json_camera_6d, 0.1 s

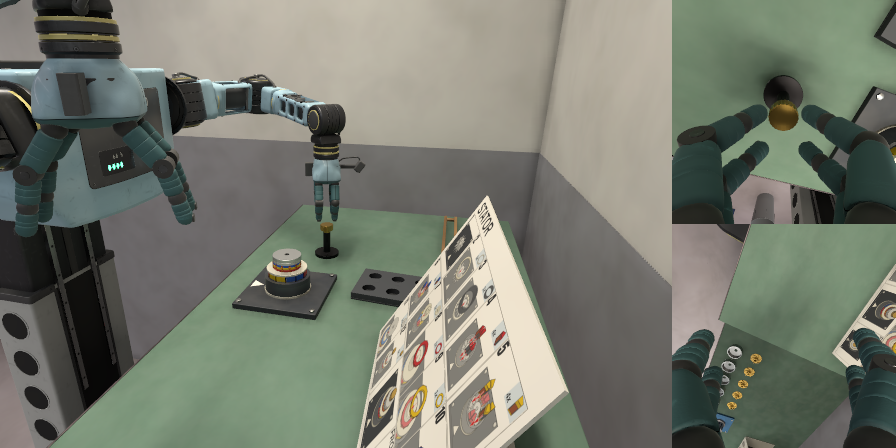R -210 -14 406, 0 94 35, 97 -8 22, 112, tips 19 -66 131, 19 66 131, -19 66 131, -19 -66 131. L -24 -28 1047, -1 94 34, 8 34 -94, 27, tips 19 22 131, 19 -22 131, -19 -22 131, -19 21 131. Base. Camera 451, 0 -94 -35
{"right": {"position": [-0.210, -0.014, 0.406], "rotation": [-0.237, -0.340, 0.910, 0.972, -0.080, 0.223], "gripper": 0.112, "thumb": [0.019, -0.066, 0.131], "index": [0.019, 0.066, 0.131], "middle": [-0.019, 0.066, 0.131], "ring": [-0.019, -0.066, 0.131]}, "left": {"position": [-0.024, -0.028, 1.047], "rotation": [0.997, -0.020, 0.079, 0.081, 0.341, -0.936], "gripper": 0.027, "thumb": [0.019, 0.022, 0.131], "index": [0.019, -0.022, 0.131], "middle": [-0.019, -0.022, 0.131], "ring": [-0.019, 0.021, 0.131]}, "base": [0.000, 0.000, 0.000]}

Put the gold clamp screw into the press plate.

{"right": {"position": [-0.210, -0.013, 0.406], "rotation": [-0.237, -0.341, 0.910, 0.972, -0.081, 0.222], "gripper": 0.112, "thumb": [0.019, -0.066, 0.131], "index": [0.019, 0.066, 0.131], "middle": [-0.019, 0.066, 0.131], "ring": [-0.019, -0.066, 0.131]}, "left": {"position": [-0.023, -0.026, 1.050], "rotation": [0.993, -0.035, 0.116, 0.121, 0.348, -0.930], "gripper": 0.027, "thumb": [0.019, 0.022, 0.132], "index": [0.019, -0.022, 0.131], "middle": [-0.019, -0.022, 0.132], "ring": [-0.019, 0.022, 0.131]}, "base": [0.000, 0.000, 0.000]}
